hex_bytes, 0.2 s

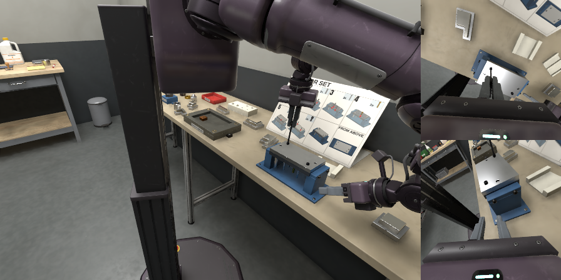R 345 443 484, -50 57 65, 86 28 42, 26. L 285 322 690, 0 100 0, 84 0 -54, 5. Base. Camera 510, 0 49 87, 100 -1 0

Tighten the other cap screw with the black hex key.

800800800800800800C478007EA8027F0810CFDF60800800800
